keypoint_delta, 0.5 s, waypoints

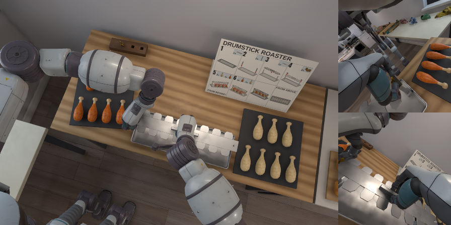R 67 1038 219, 5 100 2, 27 -3 96, 6, tips 20 45 152, 33 71 154, 10 71 154. L -141 1053 273, 0 100 0, 61 0 79, 10, tips 26 -36 134, 26 -80 135, 9 -54 93. Base. Camera 1216, 0 96 28, 100 0 0

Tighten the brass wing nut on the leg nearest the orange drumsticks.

R501515500501499507498500495t503523492i498489496m498487494 L503502500496499490503499510t499492497i501508497m500500492 B500500500
